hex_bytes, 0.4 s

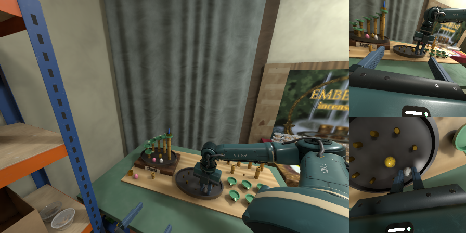R 143 491 411, 0 100 0, 85 0 -52, 21. L -70 417 251, 54 -7 84, 84 0 -54, 110. Base. Head -38 18. Camera 528, 0 31 95, 100 0 0

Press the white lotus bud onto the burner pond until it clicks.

80B7FB7CC800800800D19800800800800800800000800800800800800
